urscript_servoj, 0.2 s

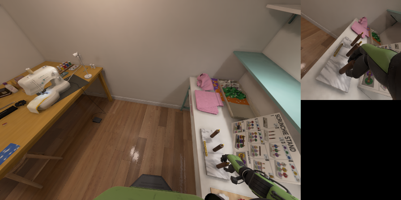R joints -51 67 107 -23 74, 283 -434 865, 0 0 -100, 99 -16 0, 24, tips 15 26 124, 23 66 125, 6 65 125, -10 41 66. Torso joints 828. Base. Head 5 48. Camera 129 7 1582, 67 6 -74, 9 -100 0
servoj([-0.8902, 1.1645, 1.8654, -0.3991, 1.2894])
rq_move(191)
set_thumb([0.015, 0.026, 0.124])
set_index([0.023, 0.066, 0.125])
set_middle([0.006, 0.065, 0.125])
set_ring([-0.010, 0.041, 0.066])
set_torso([0.828])
set_base([0.000, 0.000, 0.0000])
set_head([0.0860, 0.8373])

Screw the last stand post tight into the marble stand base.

servoj([-0.8588, 1.1162, 1.9093, -0.5507, 1.3653])
rq_move(255)
set_thumb([0.018, 0.057, 0.113])
set_index([0.022, 0.050, 0.121])
set_middle([0.005, 0.052, 0.120])
set_ring([-0.010, 0.041, 0.063])
set_base([0.000, 0.000, 0.0002])
set_head([0.0868, 0.8401])
